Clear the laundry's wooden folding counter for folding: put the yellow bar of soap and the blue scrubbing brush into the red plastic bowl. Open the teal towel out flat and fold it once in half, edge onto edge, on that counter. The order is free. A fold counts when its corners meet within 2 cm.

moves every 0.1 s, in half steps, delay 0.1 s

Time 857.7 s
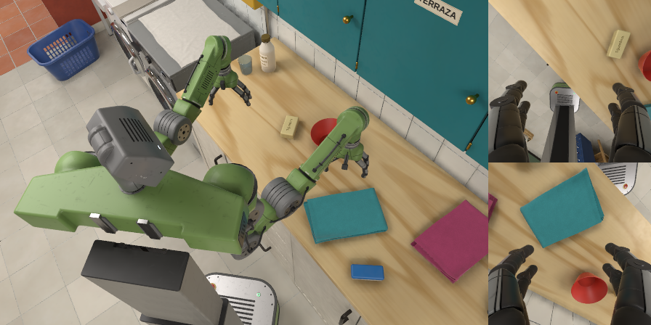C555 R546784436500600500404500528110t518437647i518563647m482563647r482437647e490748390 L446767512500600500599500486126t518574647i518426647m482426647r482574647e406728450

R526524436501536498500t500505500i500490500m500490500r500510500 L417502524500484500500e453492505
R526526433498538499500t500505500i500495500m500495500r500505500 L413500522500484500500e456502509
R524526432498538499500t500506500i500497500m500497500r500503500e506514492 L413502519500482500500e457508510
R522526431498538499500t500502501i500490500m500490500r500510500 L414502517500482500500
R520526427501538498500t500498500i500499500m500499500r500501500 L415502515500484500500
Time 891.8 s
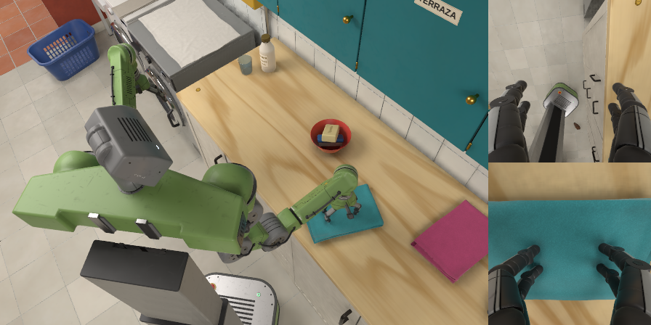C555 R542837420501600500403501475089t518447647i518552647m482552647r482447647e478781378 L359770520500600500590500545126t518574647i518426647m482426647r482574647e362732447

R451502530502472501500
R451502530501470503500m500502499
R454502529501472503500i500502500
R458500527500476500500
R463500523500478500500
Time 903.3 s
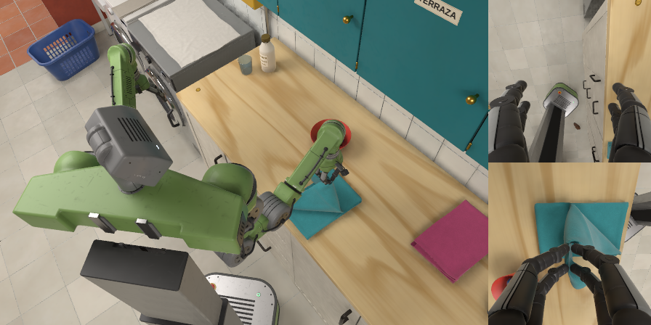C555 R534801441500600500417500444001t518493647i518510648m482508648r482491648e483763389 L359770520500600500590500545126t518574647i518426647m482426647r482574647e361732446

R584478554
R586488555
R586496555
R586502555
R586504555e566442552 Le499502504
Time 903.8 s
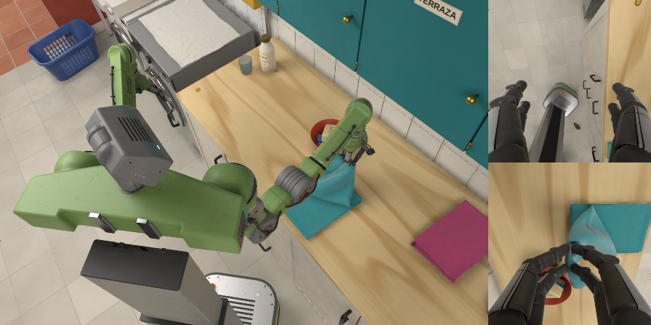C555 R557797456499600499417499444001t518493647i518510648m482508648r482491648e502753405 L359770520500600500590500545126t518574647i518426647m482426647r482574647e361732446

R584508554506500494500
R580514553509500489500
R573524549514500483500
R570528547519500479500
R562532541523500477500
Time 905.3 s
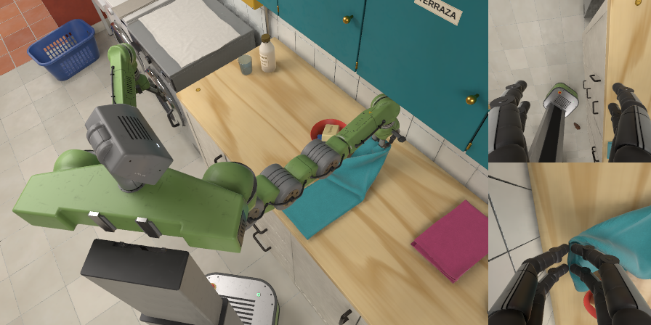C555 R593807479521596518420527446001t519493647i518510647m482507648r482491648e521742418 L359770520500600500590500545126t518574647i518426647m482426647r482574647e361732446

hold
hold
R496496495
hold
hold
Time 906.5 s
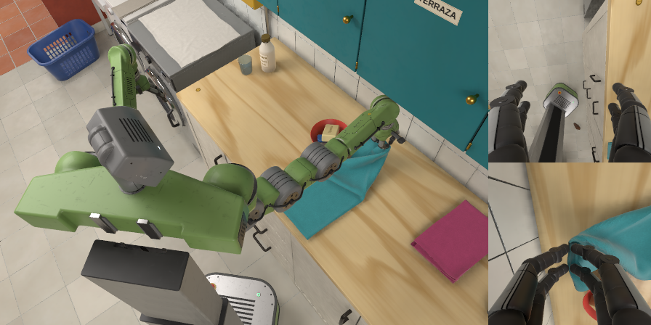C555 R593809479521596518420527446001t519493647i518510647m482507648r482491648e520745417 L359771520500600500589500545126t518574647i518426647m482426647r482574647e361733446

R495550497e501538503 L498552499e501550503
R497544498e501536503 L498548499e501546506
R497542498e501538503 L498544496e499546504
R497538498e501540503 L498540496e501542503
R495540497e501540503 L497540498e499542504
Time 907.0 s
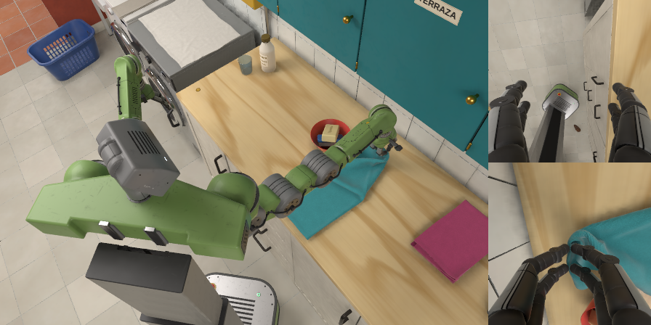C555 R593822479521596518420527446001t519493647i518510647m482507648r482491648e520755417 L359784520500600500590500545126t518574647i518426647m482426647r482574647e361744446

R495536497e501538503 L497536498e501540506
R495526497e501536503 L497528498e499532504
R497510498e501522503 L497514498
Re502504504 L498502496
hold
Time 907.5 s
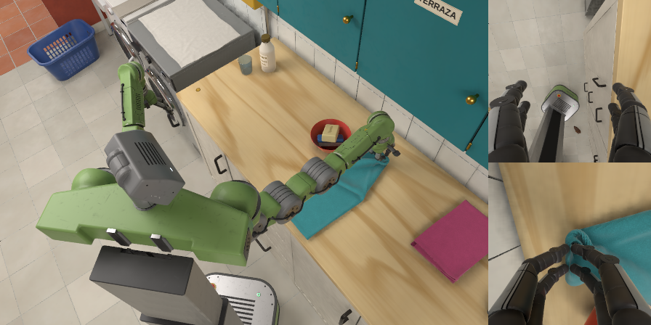C555 R592829479521596518420527446001t519493647i518510647m482507648r482491648e520765417 L359791520500600500589500545126t518574647i518426647m482426647r482574647e361753446

hold
hold
hold
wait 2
R508502503506500492500
R518508509513500484500
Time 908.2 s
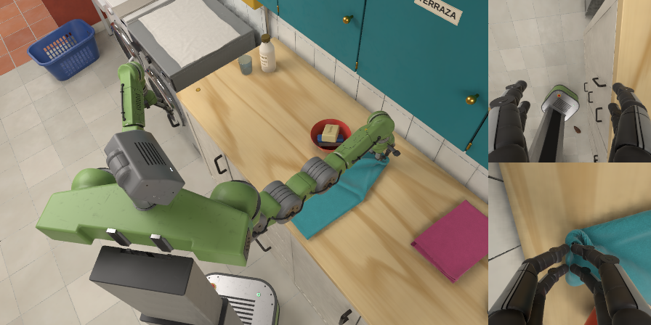C555 R593829479521596518420527446001t519493647i518510647m482507648r482491648e520765417 L359791520500600500589500545126t518574647i518426647m482426647r482574647e361753446

R522514514515500481500
R525512517516500479500
R520510513514500483500
R513506506511500488500
R503500502
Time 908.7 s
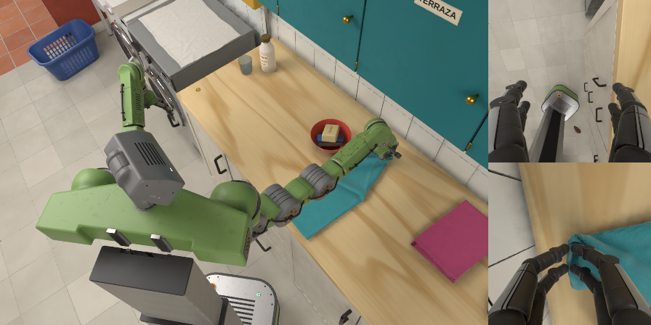C555 R599832483535589529426545450001t519493647i518510647m482507648r482491648e518772415 L359791520500600500589500545126t518574647i518426647m482426647r482574647e361753446

R500498500
hold
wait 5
Rt500508496i500487495m500488494r500513494
Rt500500498i500496498m500497497r500504497
Rt500489499i500508499m500510498r500492498
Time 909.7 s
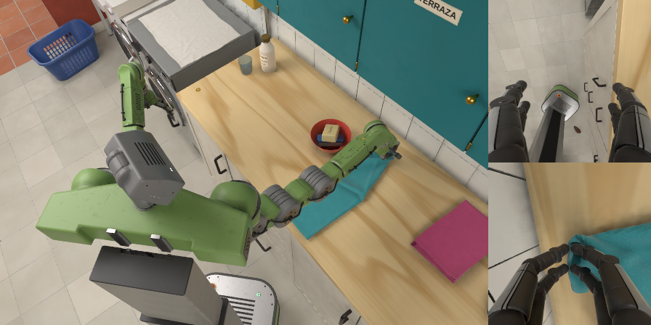C555 R600832484537588531427548451001t519493647i518510647m482507648r482491648e518773415 L359791520500600500590500545126t518574647i518426647m482426647r482574647e361753446

Rt500484499i500514499m500516499r500486499
Rt500485500i500515500m500517500r500485500
Rt500493500i500509500m500510500r500491500
hold
hold
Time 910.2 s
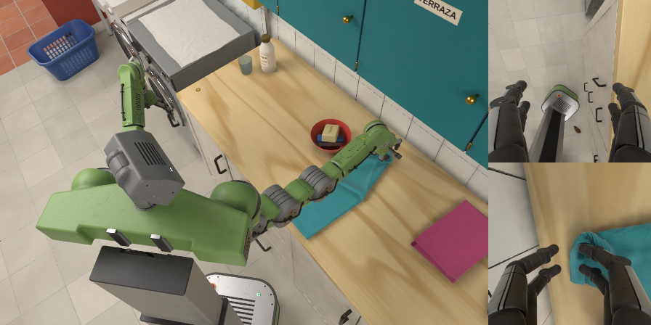C555 R600832484537588531427548451029t519476646i518522646m482522646r482478647e518773415 L359791520500600500590500545126t518574647i518426647m482426647r482574647e361753446

hold
hold
R492476494
R487454491
R480442487501504503500
R470442484499506509500t500503500i500498500m500498500r500502500
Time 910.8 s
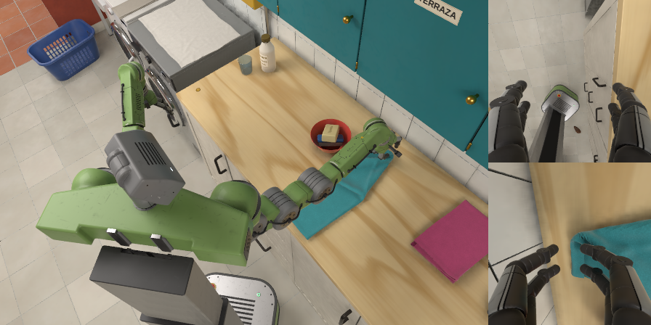C555 R599828483537588531427548451032t519476646i518524646m482524646r482476646e517775414 L359791520500600500590500545126t518574647i518426647m482426647r482574647e361753446

R459450482496512514500t500502500
R450462481495518518500t500505498i500492498m500493498r500508498
R441472480494524523500t499500500i500501500m500501500r500499500
R437478479492526523500t500503499i500497499m500497499r500503499
R435482478491526525500t500499501i500502501m500501501r500499501
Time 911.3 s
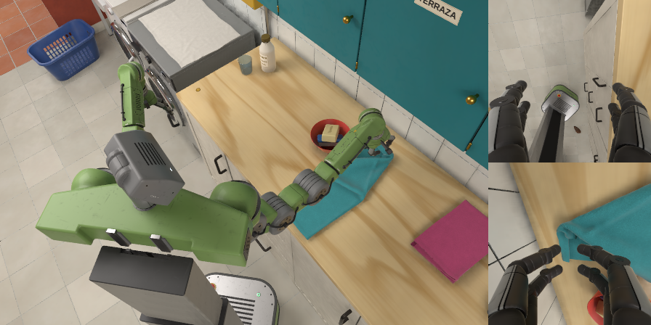C555 R588817479529592525416537461023t518480645i518519645m482520645r482480645e513776413 L359791520500600500590500545126t518574647i518426647m482426647r482574647e361753446

R435484478491526525500t500501500i500498500m500498500r500502500
R437482479489528524500t500504499i500493498m500493498r500507498
R435484478486528524500t500499501i500501501m500500501r500499501
R435484478487528523500t500498501
R435486478487526520500
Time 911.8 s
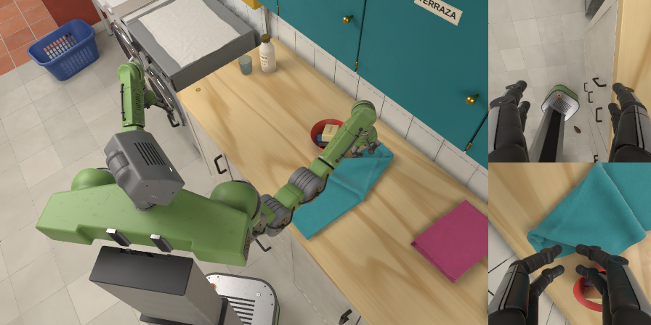C555 R570812473512599510402514484021t518481646i518518646m482518646r482482646e510774415 L359791520500600500590500545126t518574647i518426647m482426647r482574647e361753446

R435494478486524517500
R432504479487520516500m500501500
R437518479492512512500
R446526481496506507500
R460524485
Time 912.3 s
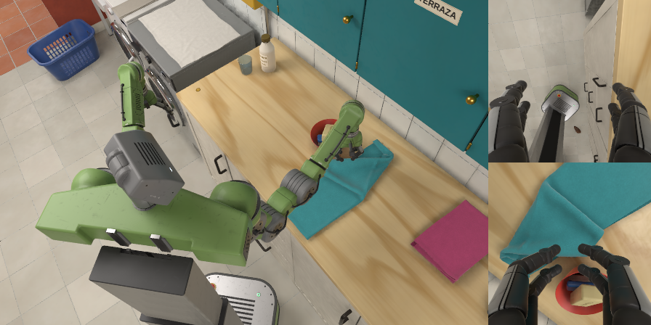C555 R555813468502600501400502499026t518479647i518521647m482521647r482479647e504775414 L359791520500600500589500545126t518574647i518426647m482426647r482574647e361753446

R472518488
R486508493
hold
hold
hold
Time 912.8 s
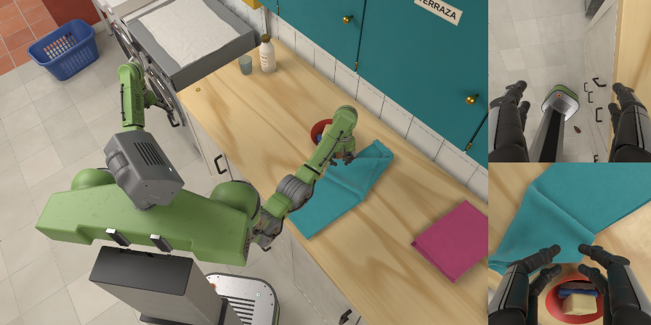C555 R548817466500600500400500500026t518479647i518521647m482521647r482479647e500779411 L359791520500600500590500545126t518574647i518426647m482426647r482574647e361753446

hold
hold
R501498498
hold
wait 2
R508518506500502500500i500499500e506496506
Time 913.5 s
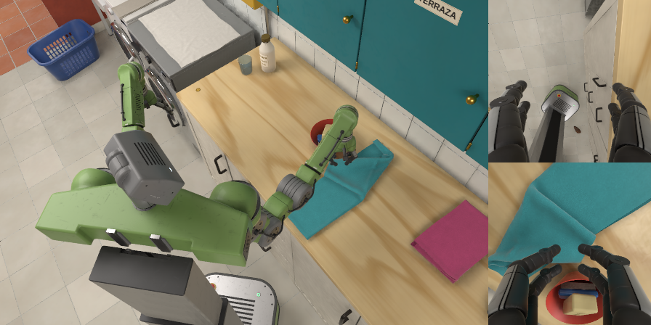C555 R549817466500600500400500500026t518479647i518521647m482521647r482479647e500779411 L359791520500600500589500545126t518574647i518426647m482426647r482574647e361753446

R518540512500504500500e512498511
R527558518500504500500
R533566519501504498500
R528562516
R516554508503502499500
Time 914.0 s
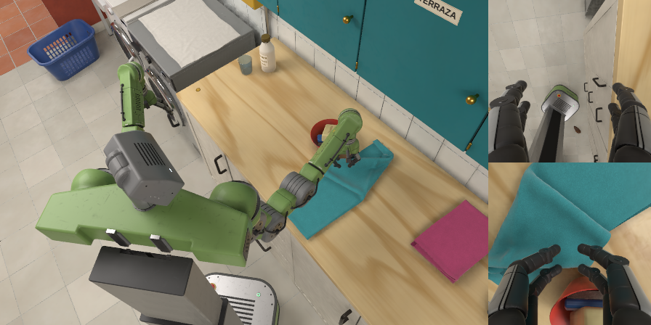C555 R553826470500600499400500502025t518479647i518520647m482521647r482479647e503779414 L359791520500600500589500545126t518574647i518426647m482426647r482574647e361753446

R506538502
R501522498
hold
Rm500499500
hold
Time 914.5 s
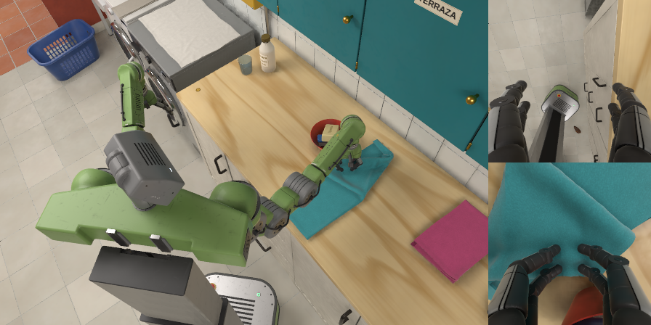C555 R557837472500600500400500504025t518479647i518520647m482521646r482480647e505782415 L359791520500600500590500545126t518574647i518426647m482426647r482574647e361753446

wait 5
R499500497
hold
hold
R497500498
Rm500500501
R498502496
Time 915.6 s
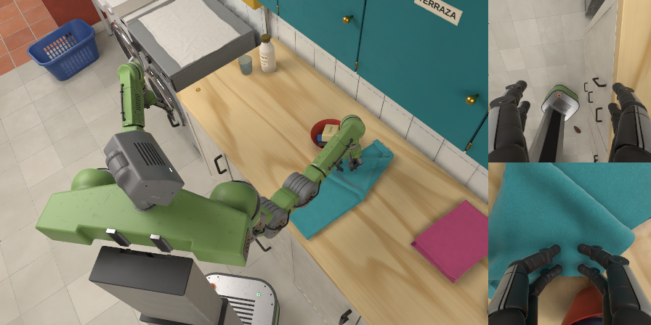C555 R557837472500600500400500504025t518479647i518520647m482520646r482480646e505782415 L359791520500600500589500545126t518574647i518426647m482426647r482574647e361753446

R499502497
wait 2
Rt500503500i500497500m500496499r500502500
Rt500505500i500495500m500494499r500505500
Rt500505500i500495500
Rt500505500i500495500m500495500r500505500
Rt500505500i500495500m500495500r500505500
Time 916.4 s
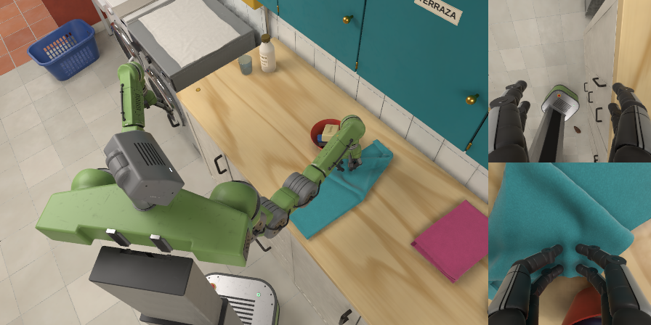C555 R557837472500600500400500504016t518483647i518516647m482517647r482482647e505782415 L359791520500600500590500545126t518574647i518426647m482426647r482574647e361753446

Rt500505500i500495500m500495500r500505500
R497502498t500505500i500494500m500494500r500506500
Rt500505500i500494500m500494500r500506500
Rt500505500i500494500m500493499r500507499
Rt500506500i500493500m500492499r500508499
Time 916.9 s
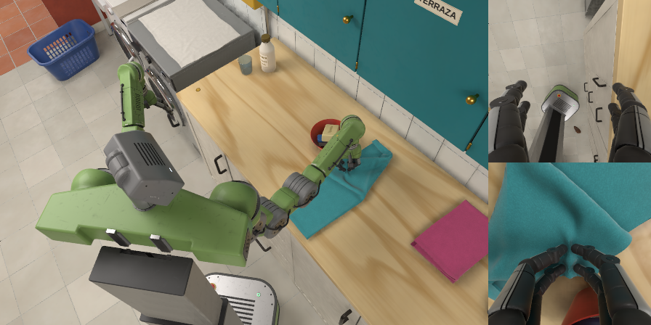C555 R557837472500600500400500504004t518490647i518510647m482513648r482486648e505782415 L359791520500600500590500545126t518574647i518426647m482426647r482574647e361753446

Rt500507499i500492499m500491499r500504499
Ri500495498m500497498
Rt500508496i500489495m500490495r500511496
Rt500512494i500484492m500485493r500516493
Ri500483493m500485494r500516494
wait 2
R502488494
R506474492
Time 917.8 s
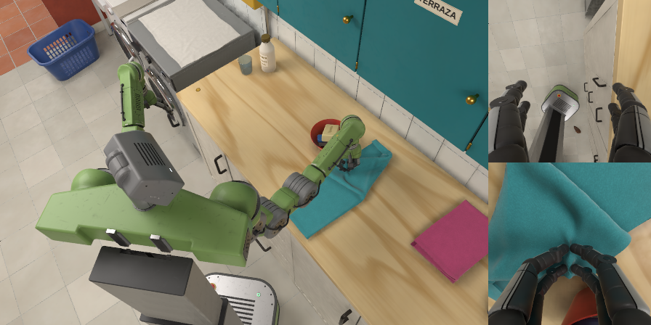C555 R557837472500600500400500504000t518492648i518508648m482509647r482488648e505782415 L359791520500600500590500545126t518574647i518426647m482426647r482574647e361753446

R509458489
R509448489
R511448488
R508456488
R506468492
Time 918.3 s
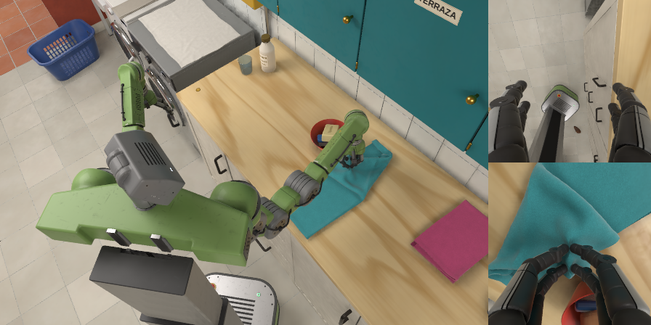C555 R559827470500600500400500504000t518492648i518508649m482509647r482489648e506778414 L359791520500600500590500545126t518574647i518426647m482426647r482574647e361753446

R503478495
hold
hold
hold
hold
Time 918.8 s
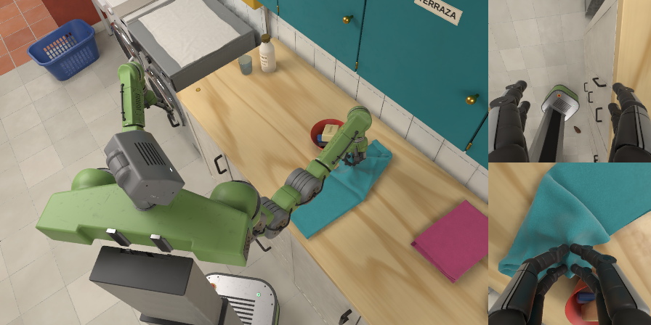C555 R560823469500600500400500504000t518492648i518508649m482509647r482489648e507775414 L359791520500600500589500545126t518574647i518426647m482426647r482574647e361753446

R513480484500506500500
R529464471500514500500
R545452458500518500500
R555450450498522499500i500484493
R564452444500524500500
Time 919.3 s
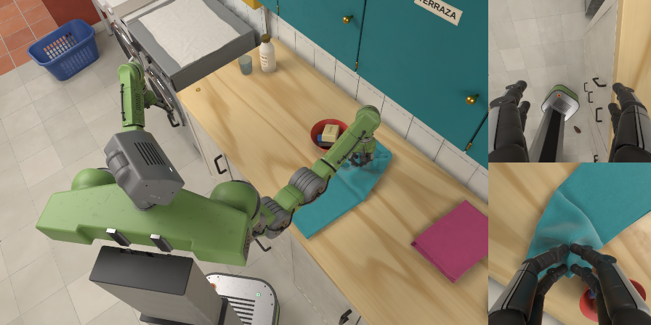C555 R568815463500600500401500514000t518492648i518508649m482509647r482489648e511772413 L359791520500600500590500545126t518574647i518426647m482426647r482574647e361753446

R567466439500524500500
R569484436500524500500
R571500437498526499500
R570518439498526499500
R564532444501524498500
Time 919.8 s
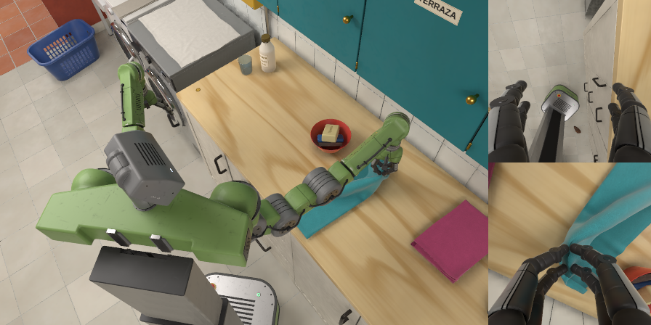C555 R587811447500600499407500536000t518492648i518508648m482508647r482489648e522765407 L359791520500600500589500545126t518574647i518426647m482426647r482574647e361753446

R553542449501522498500
R546546456501520496500
R536548464501518496500
R530550470502516497500
R525546473502516497500
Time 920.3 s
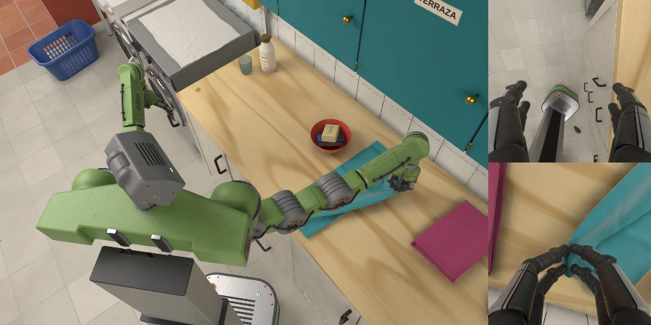C555 R600823435500600500415500553000t518492648i518508648m482508647r482489648e530765402 L359791520500600500589500545126t518574647i518426647m482426647r482574647e361753446

R523540477501514496500
R516528484501510496500
R508516488
R502506494501502498500
hold
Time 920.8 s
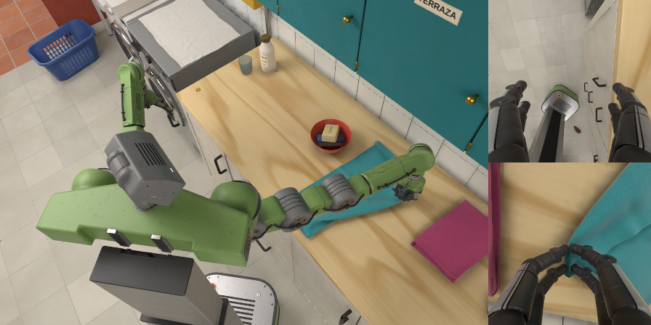C555 R605832431502600500420501560000t518492648i518508648m482508647r482489648e533763399 L359791520500600500590500545126t518574647i518426647m482426647r482574647e361753446

hold
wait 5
Rt501509496i500487494m500490496r500511495
Rt501499498i500498497m500500498r500502497
Rt501488499i500511498m500512499r500491499
Rt501484499i500515498m500515499r500487499
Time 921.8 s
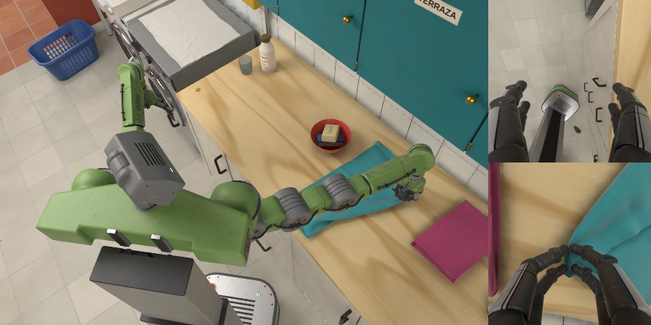C555 R605832431502600500420501560002t518491647i518509648m482510647r482488647e533763399 L359791520500600500590500545126t518574647i518426647m482426647r482574647e361753446

Rt500486500i500515500m500515500r500487500
Rt500494499m500508500r500493500
Ri500503500m500503500
hold
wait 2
R495494497 L497496498
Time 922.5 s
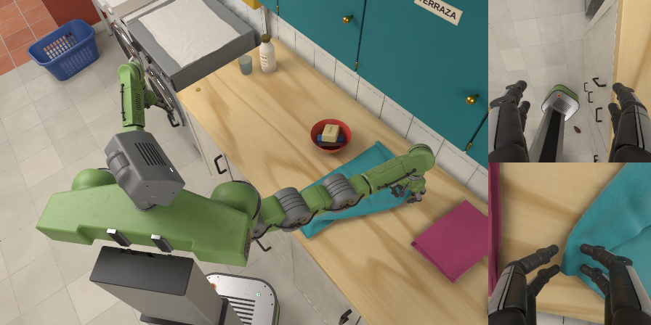C555 R605832431502600500420501560032t518476646i518524646m482524646r482476647e533763399 L359791520500600500590500545126t518574647i518426647m482426647r482574647e361753446

R495482497e499486502 L497484498e501486503
R497466498e499466502 L497468498e501470503
R497450498e501456503 L497454498e501456503
R495446497e499456502 L498448496e501450506
R495448497e499454502 L498448496e501450506
